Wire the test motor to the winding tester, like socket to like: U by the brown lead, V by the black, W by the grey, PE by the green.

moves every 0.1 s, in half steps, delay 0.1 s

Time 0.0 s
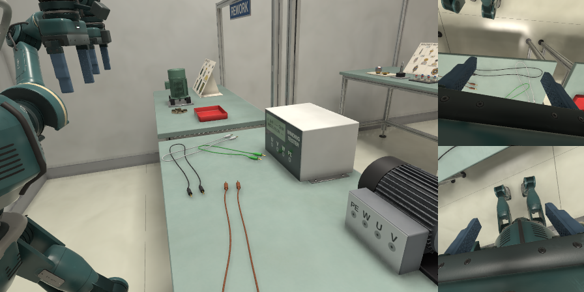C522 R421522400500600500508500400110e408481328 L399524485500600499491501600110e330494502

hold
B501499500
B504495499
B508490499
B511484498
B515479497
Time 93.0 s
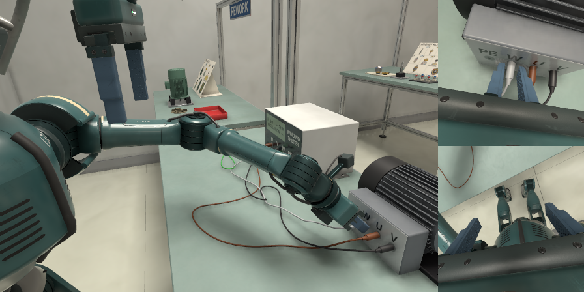C522 R467522342500600500503500400110e450482271 L570604375569571516522500402022e478558420

L499498502500500500504
L494492500
L486486504
L474480517
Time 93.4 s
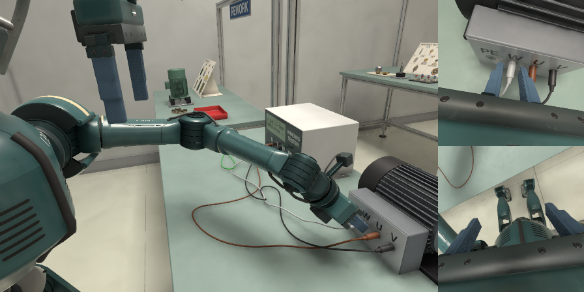C522 R467522342500600500503500400110e450482271 L569603375569571516522500402026e478557421

L462480536500498500500
L454484561e473484569
L453490580499498502500
L451496594
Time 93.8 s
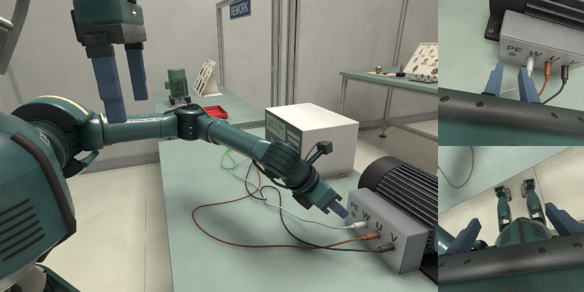C522 R467522342500600500503500400110e450482271 L559599388568571516523500403026e471554436

L449498599499498502500
L450498598
L448498597499498502500
L448498597499498504500
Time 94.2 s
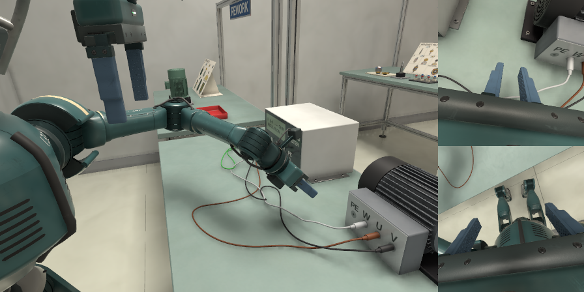C522 R467522342500600500503500400110e450482271 L549599406568572517524500403026e461554450

L450498598e425488561
L450498598501498502500e420482557
L450496598
L450496598499498502500
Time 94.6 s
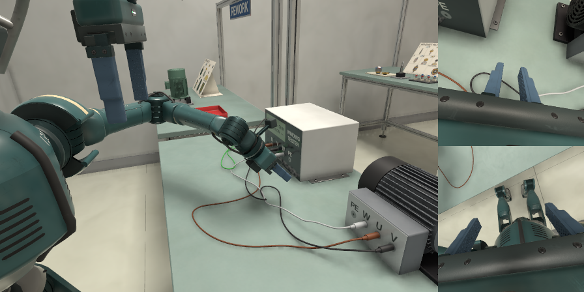C522 R467522342500600500503500400110e450482271 L538598427566573517525500403026e444551463

L450498598
L450498598499498502500
L450498598499498502500
L448496597499498502500
